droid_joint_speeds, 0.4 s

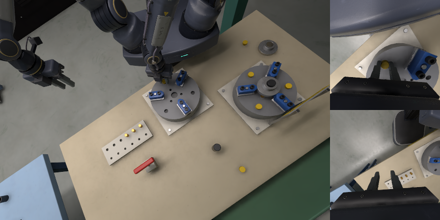R joints 12 -3 -18 111 -20 63 -22, 300 -419 292, 0 1 -100, 1 100 1, 32. L joints -47 55 3 119 -37 26 66, 262 -61 89, 1 1 -100, 34 94 1, 23. Torso joints 589. Base. Camera 638 22 763, -31 -14 -94, 13 97 -19

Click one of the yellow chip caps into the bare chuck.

[0.00, 0.00, 0.00, 0.00, 0.00, 0.00, 0.00, 0.71, 0.00, -0.01, 0.00, 0.00, 0.00, 0.01, -0.01, 0.68, 0.001, 0.000, 0.000, 0.000]
